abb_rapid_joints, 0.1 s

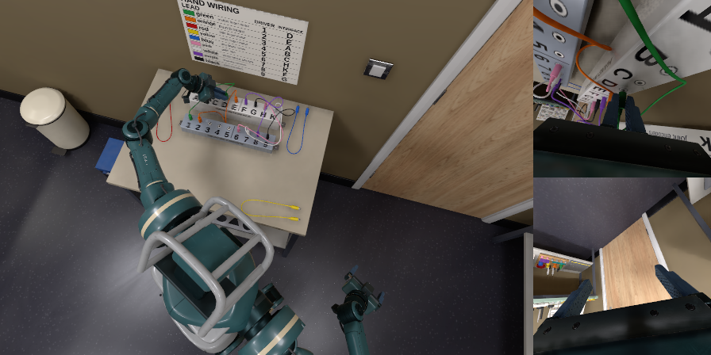R joints 80 89 -109 137 -159 50 -104, 410 -330 98, 71 0 -71, 0 100 0, 110. L joints 56 75 -67 53 133 -57 -74, 524 575 103, 60 -38 -70, 54 84 0, 13. Torso joints 387. Base. Camera 63 -134 1344, 26 24 -93, 74 -68 3
T_ROB_R: MoveAbsJ [80.3,88.7,-109.3,136.6,-158.8,49.5,-103.8], vmax, fine, tool0;
T_ROB_R: g_MoveTo 110.0;
T_ROB_L: MoveAbsJ [56.3,74.6,-66.5,53.5,133.1,-56.9,-73.6], vmax, fine, tool0;
T_ROB_L: g_MoveTo 12.5;
Set_torso [387.4];
Set_base [0.0,0.0,0.0];

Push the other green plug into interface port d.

T_ROB_R: MoveAbsJ [80.4,88.5,-109.3,136.6,-158.6,49.7,-103.9], vmax, fine, tool0;
T_ROB_L: MoveAbsJ [55.9,74.0,-66.6,52.6,133.0,-56.8,-74.2], vmax, fine, tool0;
T_ROB_L: g_MoveTo 0.2;
Set_base [-0.1,0.2,0.0];
